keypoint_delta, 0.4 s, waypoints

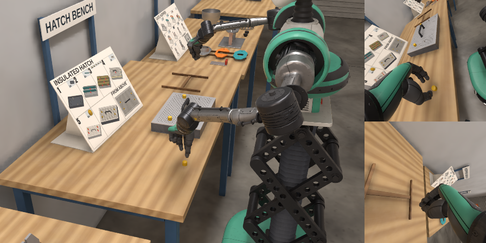R 84 694 1940, 23 93 30, -68 -7 73, 0, tips 15 48 122, 24 51 126, 5 46 123, -10 43 56, -22 42 51. L 21 768 1193, 1 100 0, 25 0 -97, 30, tips 15 -24 124, 24 -69 125, 6 -69 125, -10 -40 66, -22 -39 59. Base. Camera 831, 1 48 88, 100 -1 0

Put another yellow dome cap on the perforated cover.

R500500500504500497498500504t503524487i496484493m500490494r500500500l500500501 L501552502496500502498500494t500500500i499499500m500500500r500500500l500500499 B500500500
